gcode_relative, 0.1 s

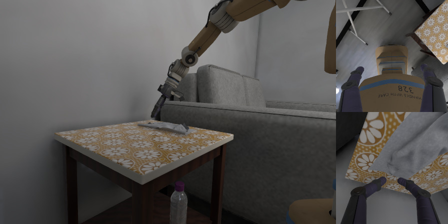R 373 -711 545, 47 4 -88, 16 98 13, 25, tips 0 -21 146, 0 20 146. L 284 -10 919, 0 0 -100, 0 -100 0, 126, tips 0 75 146, 0 -74 147. Camera 386 98 650, -9 -99 -11, -100 9 3

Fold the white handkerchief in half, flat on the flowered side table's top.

T1 G91 G1 X-0.8 Y4.3 Z9.4 A-1.1 B1.3 C-2.5 S25.0
